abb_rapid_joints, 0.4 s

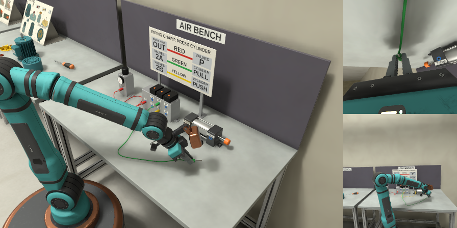R joints 39 -14 127 9 30 -15, 508 -341 58, 52 -32 -79, 52 85 -1, 13. Camera -26 -980 893, 46 66 -59, 83 -56 1
MoveAbsJ [39.2,-13.7,126.6,9.3,29.8,-14.5], vmax, fine, tool0;
g_MoveTo 12.5;

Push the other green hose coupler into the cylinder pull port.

MoveAbsJ [40.5,-10.3,123.5,37.0,43.0,-64.0], vmax, fine, tool0;
g_MoveTo 0.0;
